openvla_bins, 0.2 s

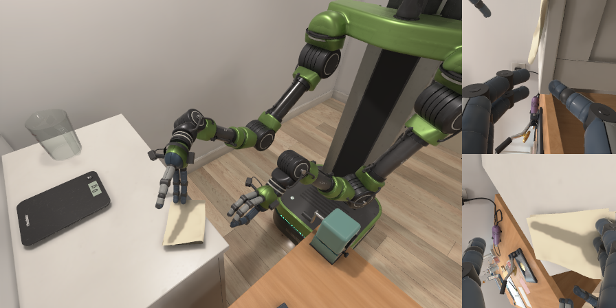R -158 122 628, -12 99 -11, 10 13 99, 126, tips 0 -75 146, 12 74 147, -12 73 147. L 12 180 661, -78 43 -45, 1 73 68, 22, tips 0 20 146, 12 -19 147, -12 -19 146. Camera 1366, -1 -73 -68

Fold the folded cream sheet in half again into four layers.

132 130 126 125 111 112 255 128 128 128 128 128 128 128 128 128 128 128 128 128 128 128 44 128 128 128 128 128 128 128 128 128
